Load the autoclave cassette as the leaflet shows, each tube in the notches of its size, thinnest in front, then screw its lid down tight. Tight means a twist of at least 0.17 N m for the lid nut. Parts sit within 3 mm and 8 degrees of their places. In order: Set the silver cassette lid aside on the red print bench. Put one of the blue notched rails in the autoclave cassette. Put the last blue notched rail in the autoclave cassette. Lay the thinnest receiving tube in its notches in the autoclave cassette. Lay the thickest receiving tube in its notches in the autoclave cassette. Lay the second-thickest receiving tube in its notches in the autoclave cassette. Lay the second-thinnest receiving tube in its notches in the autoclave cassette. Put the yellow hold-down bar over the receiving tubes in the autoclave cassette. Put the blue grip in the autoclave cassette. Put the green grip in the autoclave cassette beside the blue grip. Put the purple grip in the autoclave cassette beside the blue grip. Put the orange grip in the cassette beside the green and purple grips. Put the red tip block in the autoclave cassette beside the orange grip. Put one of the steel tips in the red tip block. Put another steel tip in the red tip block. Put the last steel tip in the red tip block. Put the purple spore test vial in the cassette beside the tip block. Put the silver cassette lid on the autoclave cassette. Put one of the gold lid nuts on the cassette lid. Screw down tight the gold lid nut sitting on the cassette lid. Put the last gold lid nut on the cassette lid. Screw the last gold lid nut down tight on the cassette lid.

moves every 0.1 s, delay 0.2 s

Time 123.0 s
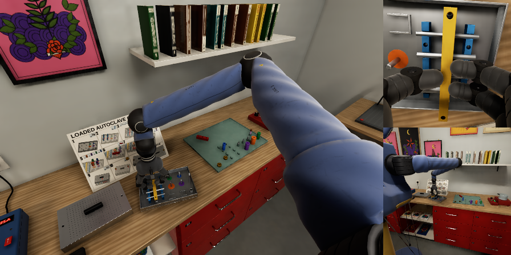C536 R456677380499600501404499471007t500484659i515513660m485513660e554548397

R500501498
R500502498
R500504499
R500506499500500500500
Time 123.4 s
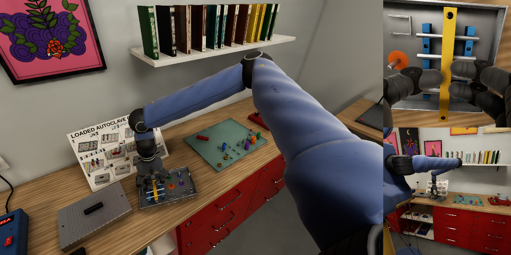C536 R456677379499600500404499471007t500484659i515513660m485513660e554549397

R500499499
hold
R499499499
hold
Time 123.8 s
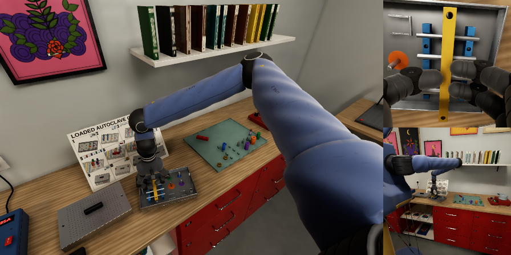C536 R456677380499600500404499471007t500483658i515513660m485513660e554549398

hold
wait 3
R499499498500500501500
hold
hold
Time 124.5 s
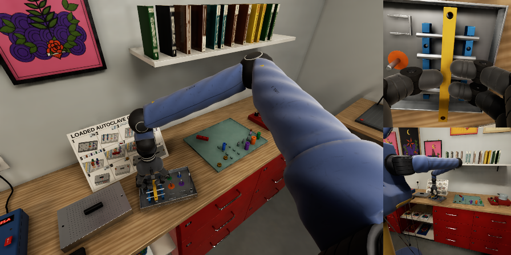C536 R456677379499600500404499471007t500483658i515513660m485513660e554549397

R499500498499500500500
R499502498
R500504498
R500506499
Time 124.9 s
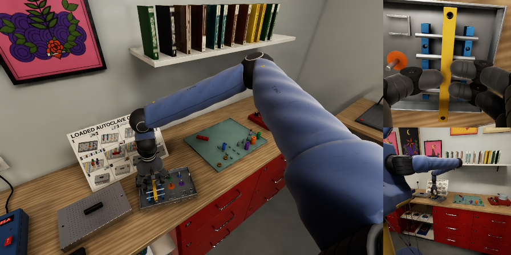C536 R456677379498600499404498471007t500483658i515513660m485513660e555549397

R500499499500500500500
hold
Rt500508496i500494497m500493497
hold
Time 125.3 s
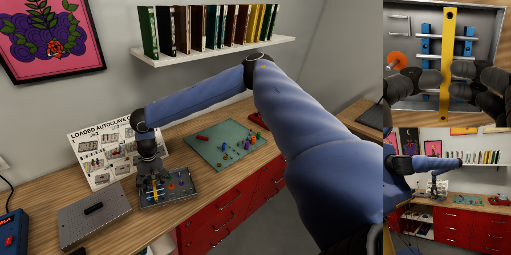C536 R456677379498600499404498471007t500483658i515513660m485513660e555549398

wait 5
R499499499
hold
R500500499500501500500
R500502499
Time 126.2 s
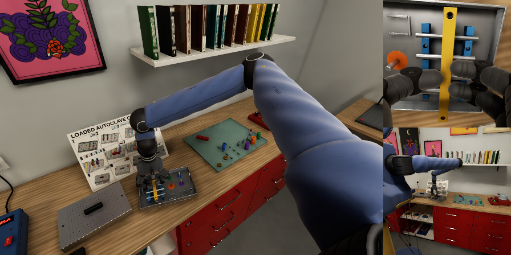C536 R456677379498600499404498471007t500483659i515513660m485513660e555549397

R500504499
R500507499
R500499499
hold
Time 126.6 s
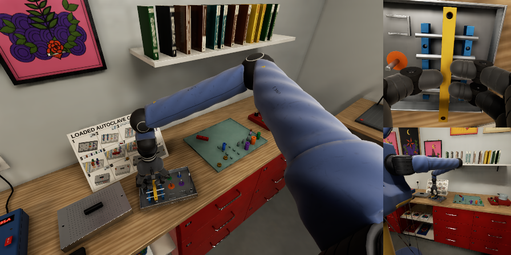C536 R456677380498600500404498471007t500483658i515513660m485513660e555550398

hold
hold
hold
hold
hold
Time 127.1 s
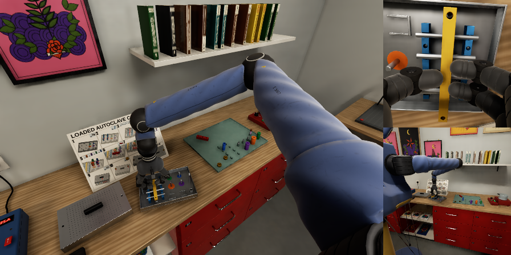C536 R456677379498600499404498472007t500483659i515513660m485513660e556550397

hold
R499499498500499499500
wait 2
R500500498499500500500
R500502498
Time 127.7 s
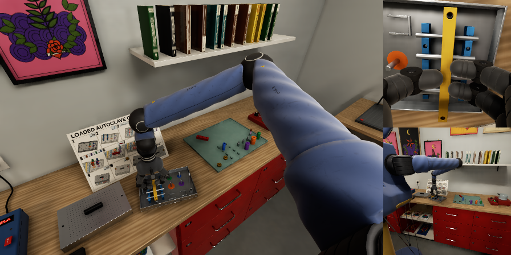C536 R456677379499600499404498471007t500483659i515513660m485512660e555550397

R500504499
R500507498
R499499499500500500500
hold
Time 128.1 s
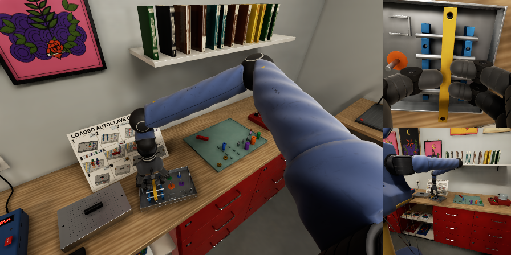C536 R456677379498600499404498471007t500483658i515513660m485513660e555550398

R500499499
hold
R500499498
hold
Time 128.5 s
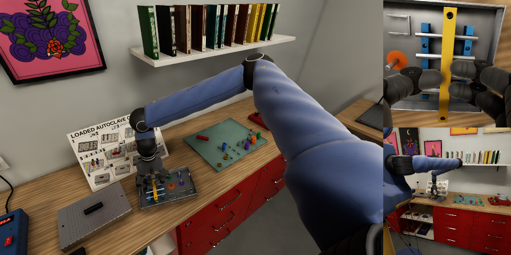C536 R456677379498600499404498471007t500483659i515513660m485512660e555550397

hold
R500499498
R500499497
hold
R500498498
R500499498500500499500
R499500498
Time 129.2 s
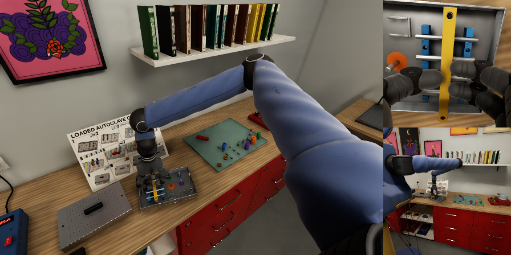C536 R456677379498600499404498471007t500483659i515513660m485512660e555550397

R499502498
R499502499
R500503499
R500503499
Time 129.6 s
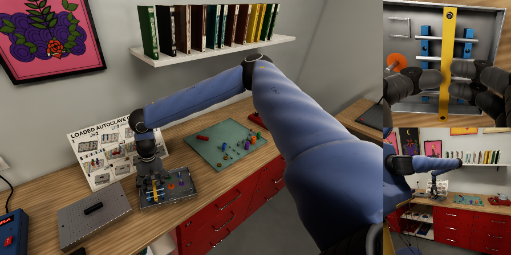C536 R456677378499600499404499471007t500483659i515513660m485512660e555550397

R500504499
R500504498
hold
hold
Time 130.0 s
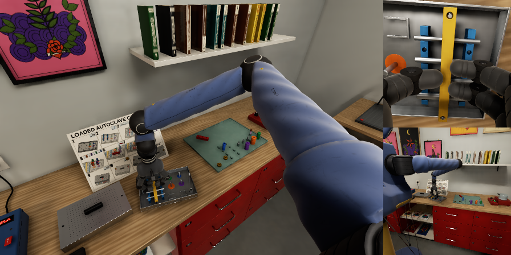C536 R456679379499600499404499471007t500483659i515513660m485512660e554552397

Rt500507497i500495498m500494498
Rt500503499i500498499m500498499
Rt500499500i500501500m500501500
Rt500498500i500502500m500502500
Rt500496500i500504500m500504500
R499499499t500495500i500505500m500505500
Rt500497500i500505500m500506500
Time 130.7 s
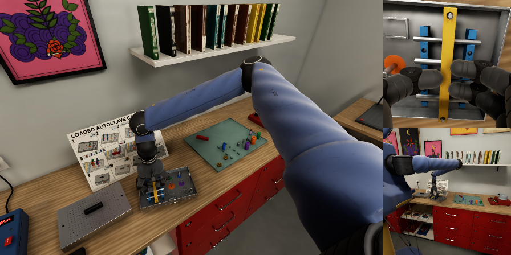C536 R456680378499600499404499471008t500483659i515513660m485513660e554552398

Rt500499500m500506500
Rm500502500
Rt500501500
hold
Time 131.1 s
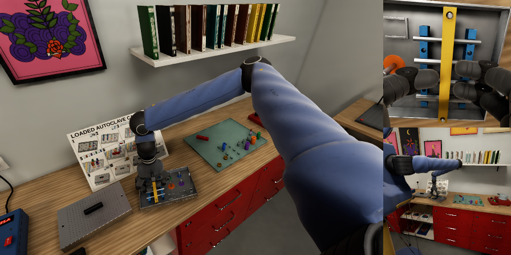C536 R456680378499600499404499471018t500478659i515519660m485519660e554552397

R500499499
R500498499
R500492499
R500483498
R500472499e506483499
R499465499e507478499
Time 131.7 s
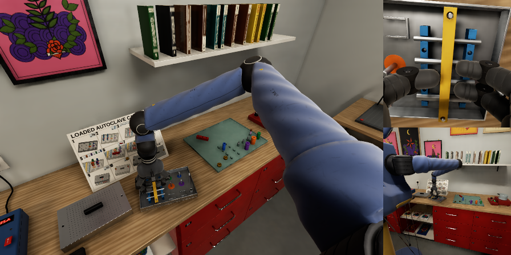C536 R456679378499600499404499471018t500479659i515519660m485520660e555552397

R498465498e504477498
R498470498e500474497
R499480498e498476497
R499486499e500480498
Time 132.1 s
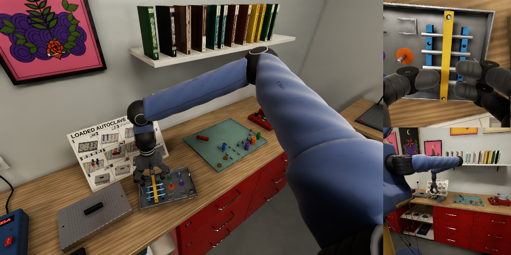C536 R456667379498600499404498471018t500479659i515519660m485520660e556543397

R499493499e500491499
Re501499500
hold
hold
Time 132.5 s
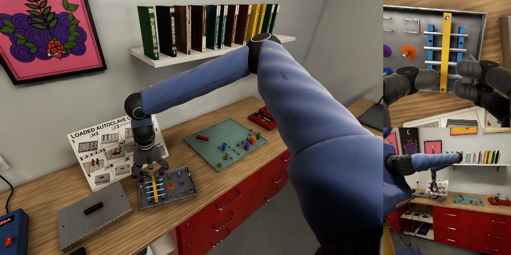C536 R456661379499600499404498471018t500479659i515519660m485520660e556535396

R500499498
hold
hold
R500499498
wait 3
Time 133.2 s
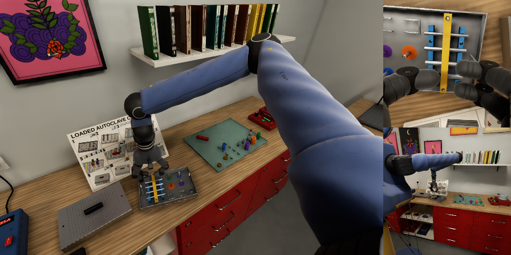C536 R456661378499600499404499471018t500479659i515519660m485520660e556535396

Rt500498502i500502502m500502502
Rt500485512i500515512m500515512
Rt500463520i500541520m500540520
Rt500445516i500554516m500553516
Rt500448505i500548505m500548505
Rt500470499
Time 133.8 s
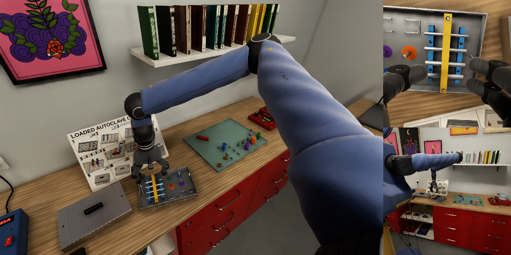C536 R456661378499600499404499471072t500453677i515548678m485547678e556535396

Rt500484497i500516497m500517497
hold
Ri500505499
R503499501t500507500i500492500m500492500
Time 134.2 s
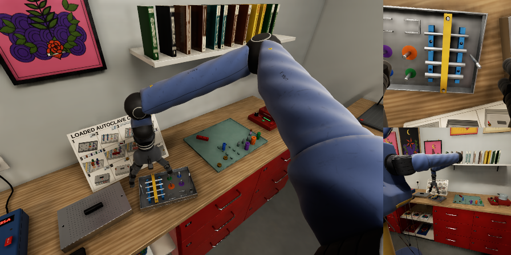C536 R456661378499600499404499471152t500410678i515588679m485588679e556535396

R509499505t500512500i500488500m500488500
R518498512t500510499i500489499m500489499
R528498520t500508499i500490499m500490499e531498497
R537499527t500507500i500489500m500489500e541499496
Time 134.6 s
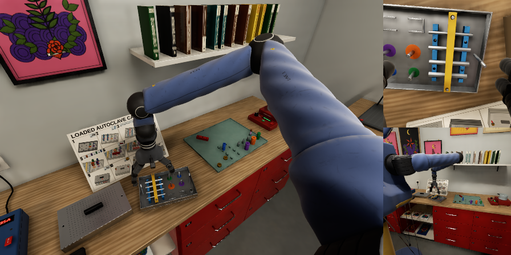C536 R459661380499600499404499471139t500418678i515579679m485580679e558535396

R544499531500501501500t500507500i500488500m500487500e548500493
R547498535t500506499i500488500m500487500
R548498536t500507499i500488500m500488500
R547497537t500508500i500488500m500487500e545504490
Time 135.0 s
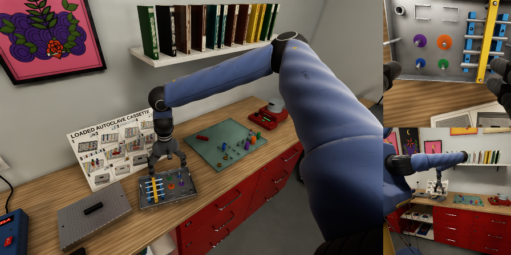C536 R475661392498600498404498471116t500427677i515566678m485566678e574534394

R548499537501501500500t500509500i500488500m500488500e543501488
R549499537t500509500i500488500m500488500e541502487
R549499536500501500500t500509500i500488500m500488500e538505487
R548498536500501500500t500510500i500488500m500488500e535504487
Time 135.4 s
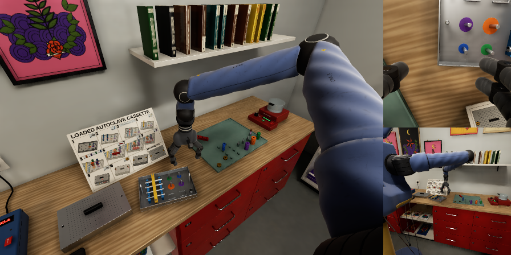C536 R495661409497600498404497472091t500437677i515551678m485550678e593535389

R548499536t500510500i500488500m500488500e530505488
R548499536501501500500t500511500i500488500m500488500e527503488
R550499537t500512500i500488500m500488500
R549499536t500512500i500488500m500488500
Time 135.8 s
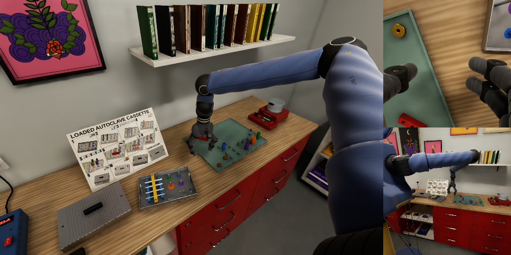C536 R515661424496600498404496473064t500449677i515536678m485536678e608536383

R546499535501501500500t500512500i500495500m500495500
R542500532t500512500i500495500m500495500e512504494
R538501528t500512500i500497500e508503496
R532502522t500501500i500498500m500499500e506503497
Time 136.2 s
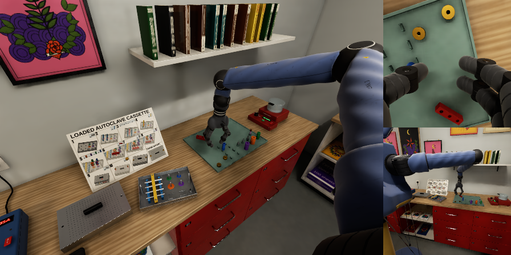C536 R535661440495600498404495474038t500464677i515525678m485525678e619538379

R525505517t500503499i500495499m500495499
R517507512t500505500i500499500m500499500
R510509506t500506499i500497499m500498499
R504507502t500501500i500501500m500501500
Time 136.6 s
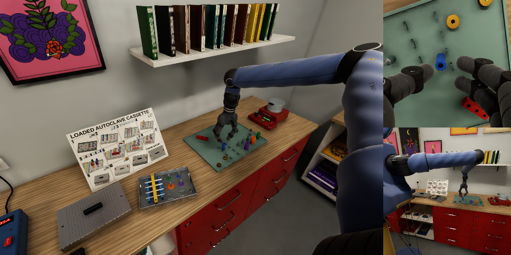C536 R548664449496600498404495474027t500471676i515521678m485521678e622539377

Rt500501500i500499500m500499500
Rt500505498i500497499m500497499
Rt500501500i500501500m500501500
Rt500500501m500502501
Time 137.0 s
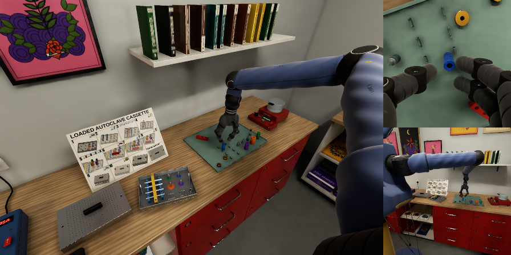C536 R550666451496600498404496474022t500475676i515520678m485520677e622540377

Ri500503501
hold
R499498499
hold
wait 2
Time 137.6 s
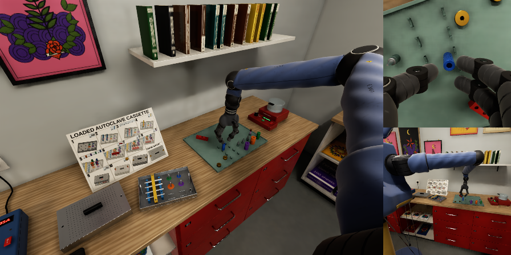C536 R550666451496600499404496474023t500476677i515522678m485521678e622540377

R499506499
R499514499
R499518498
R499515498
R499511498
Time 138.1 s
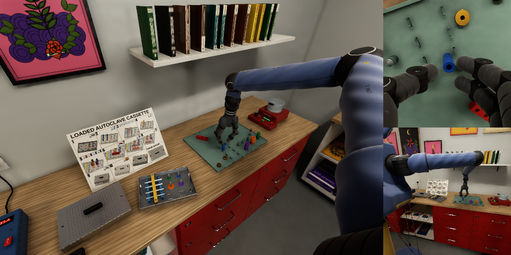C536 R550670451496600498403496474023t500476677i515522678m485521678e621542378

R499507499
Re495501503
hold
hold
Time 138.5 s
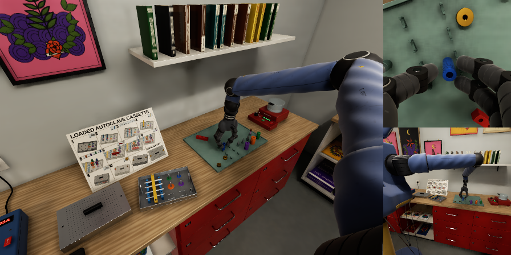C536 R549675451496600498404496474023t500476677i515522678m485521678e620545378

R500498499t500505500i500496500m500496500
Ri500495500m500495500
Rt500505500i500495500m500495500
Rt500505500i500495500m500495500
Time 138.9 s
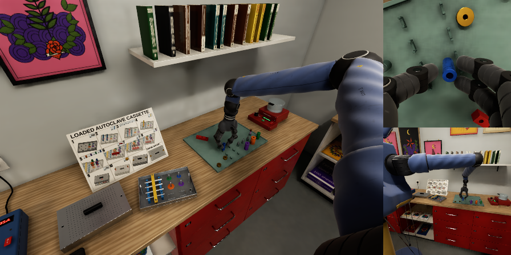C536 R549676451496600499404496474021t500478677i515521678m485521678e620544378

Rt500505500i500495500m500495500
Rt500505500i500495500m500494500
Rt500501500i500499500m500499500
Rt500505497i500496498m500497498
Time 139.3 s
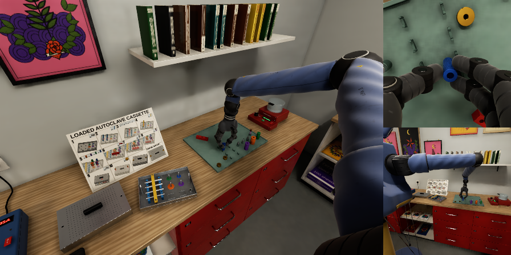C536 R549676451496600499404496474009t500484677i515515678m485515678e620544378

Rt500510496i500493497m500494497
Rt500512494i500490496m500491496
Rt500511495
R499497498i500490496
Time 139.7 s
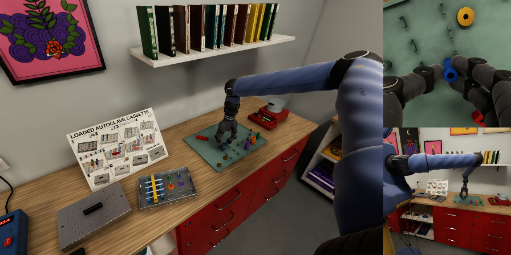C536 R549676451496600499404496474006t500485676i515514678m485513678e620544378

R499491498t500510496m500491497
R498484497
R492477493
R484474486
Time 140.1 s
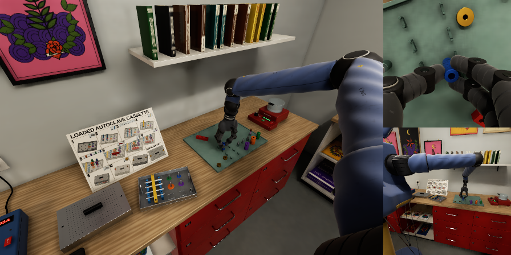C536 R549675451496600499404496474004t500486676i515513678m485513678e620544378

R471476476e494491502
R460482468e489492505
R453490463e485497508
R451494462499499500500e481497510
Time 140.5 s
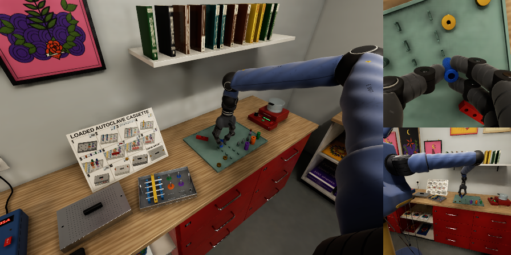C536 R543665446496600499403496474004t500486676i515513678m485512678e621540377

R451497463
R451497463
R452497462499499500500e476501512
R451496461e471498513
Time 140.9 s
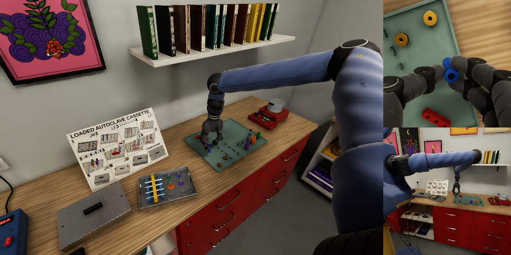C536 R523663431496600499404496473004t500486676i515513678m485513678e614537381

R451497462500499501500e468499513
R452498465500499501500e469500512
R459500468e470503511
R466502472e475504509
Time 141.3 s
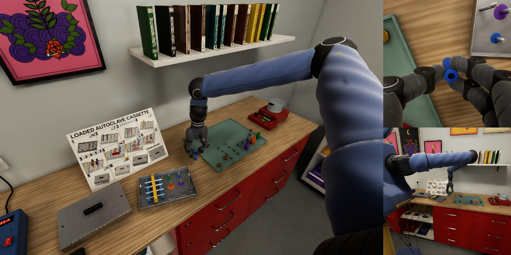C536 R503662415497600499404497472004t500486676i515513678m485513678e602536386

R473504477e480504507
R479505482
R487504489
R493505493
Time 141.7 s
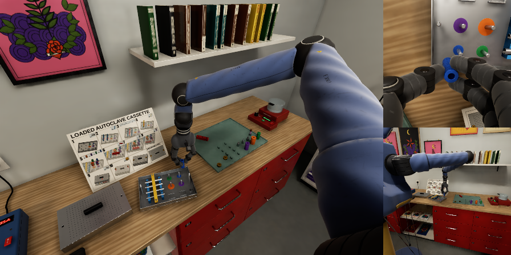C536 R489663404496600499404496472004t500486676i515513678m485513678e591536390

R497503496
hold
R499498499
hold
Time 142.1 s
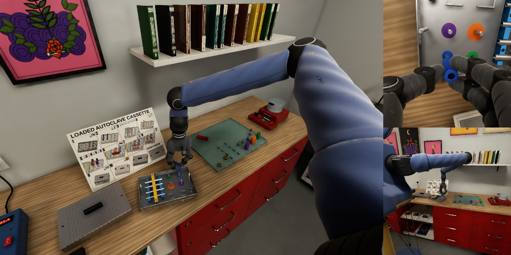C536 R485666401496600499404496472004t500486676i515513678m485513678e587538391

hold
R501499499500500503500
R502500498500500505500
R503502498
R501503498
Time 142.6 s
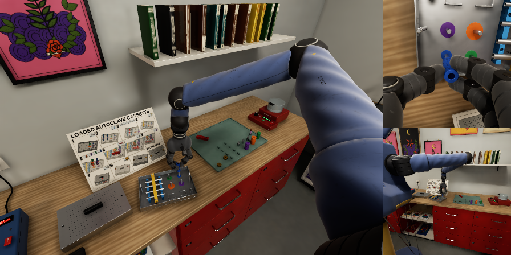C536 R485666401493600498404493472004t500486676i515513678m485513678e589538391

R499502499
R499502499
R499502499
R500502498
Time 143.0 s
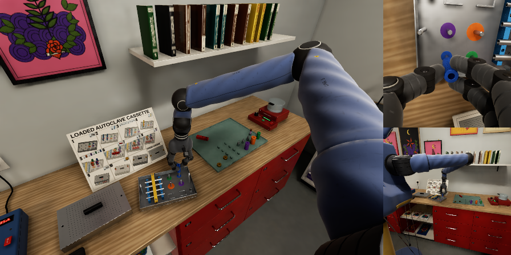C536 R485667401492600498404491472004t500486676i515513678m485513678e591540390

R500502498
R500504498
R499505498
R500505498
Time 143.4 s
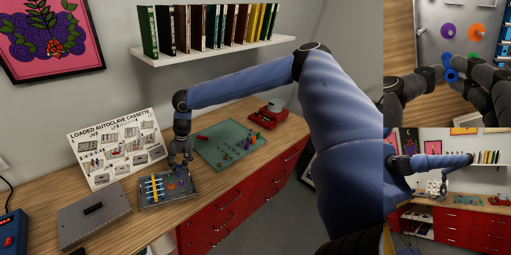C536 R485669401492600498404491472004t500486676i515513678m485513678e591541391

R500504498
R500504499
R499504499
R499505498t500506498i500494498m500493497
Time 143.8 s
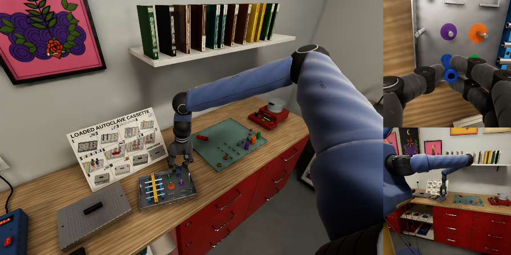C536 R485671401492600498404491472004t500486676i515513678m485513678e591542391

R499504498
R500503499
R500503499i500495498
R500504499
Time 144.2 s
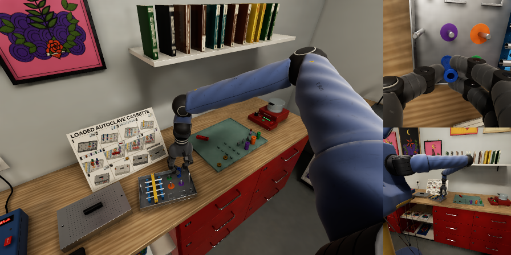C536 R485674401492600498404492472005t500486676i515513678m485512678e591544391

hold
R499501498
hold
hold
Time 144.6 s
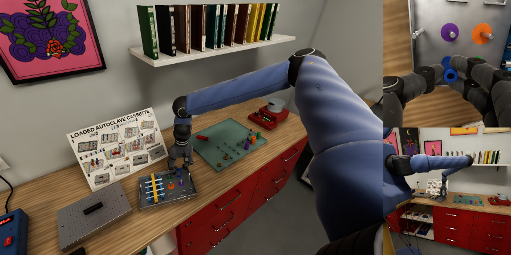C536 R485676401492600498404491472005t500486676i515513678m485512678e590545391

hold
Rt500504499i500497499m500497499
R500498499t500500499i500499500m500499500
Rt500499500i500502500m500501500
Rt500497500i500503500m500503500
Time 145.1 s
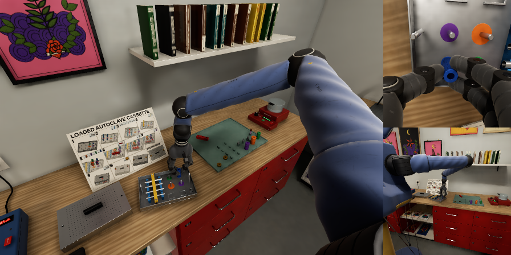C536 R485676401492600498404491472005t500485677i515513678m485513678e590545391

R500499498t500496500i500504500m500504500
Ri500504500m500504500
hold
Ri500501500
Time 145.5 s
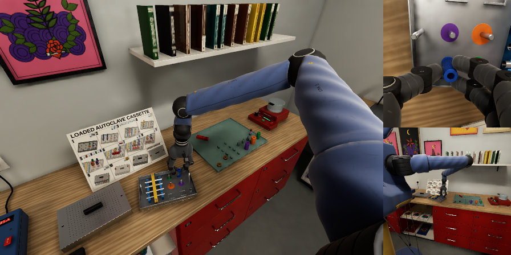C536 R485676401492600498404491472013t500481677i515517678m485516678e590545391

hold
hold
R499494499e500496500
R499485499e502491499
